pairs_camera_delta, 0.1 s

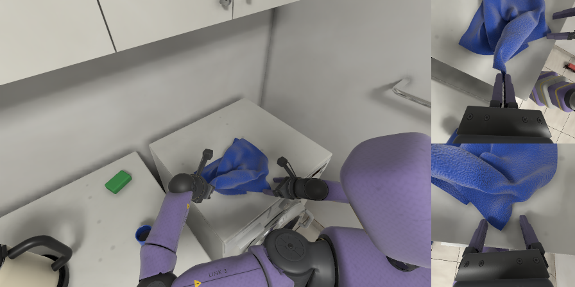R 204 155 794, -52 11 85, 69 -54 49, 57. L -19 141 683, 33 22 92, 84 36 -39, 3. Camera 707, -3 -70 -72

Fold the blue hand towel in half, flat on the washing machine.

R: position x=-7 y=+4 z=+9 rotation rx=+0.2 ry=+0.0 rz=+0.2 | L: position x=+0 y=+0 z=+0 rotation rx=+0.0 ry=+0.1 rz=+0.1 grip=-3
